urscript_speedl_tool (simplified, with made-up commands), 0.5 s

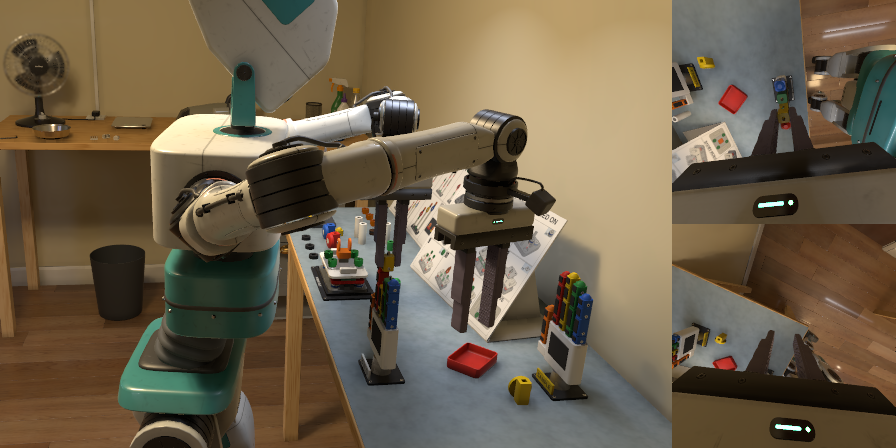R 213 435 898, 0 100 0, -90 0 -45, 36. L 118 474 1212, 0 100 -1, -98 0 -19, 20. Base. Camera 1553, 2 32 95, 100 -5 0

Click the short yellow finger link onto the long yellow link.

right: speedl(in_tool([0.000, 0.000, 0.000, 0.00, 0.00, 0.00]), a=5)
right: rq_move(184)
left: speedl(in_tool([0.000, 0.000, 0.058, 0.00, 0.00, 0.00]), a=5)
left: rq_move(255)
set_base([0.000, 0.000, 0.000])
